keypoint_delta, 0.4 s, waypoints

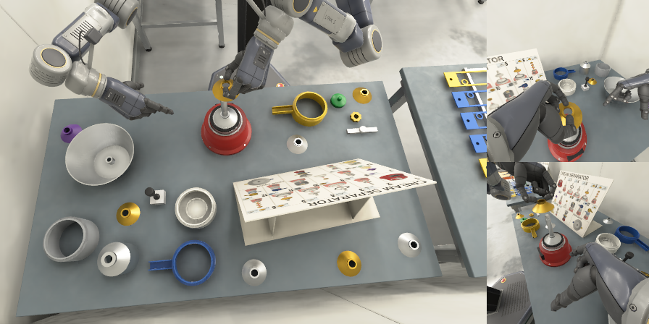R -231 620 400, 35 80 48, 74 8 -67, 72, tips 15 -12 123, 15 106 124, 6 43 74, -10 40 66, -21 39 59. L -34 539 386, -61 79 2, 2 -1 100, 11, tips 17 -28 107, 18 -63 109, 7 -45 63, -10 -43 55, -22 -42 50. Base. Camera 791, 2 94 33, 100 -2 0

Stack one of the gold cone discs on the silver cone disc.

R501499500496501504502501498i500500500m500500499r500500500l501500500 L488510494500500492500499514t500496497i500508497m500500500r500500500l500500500
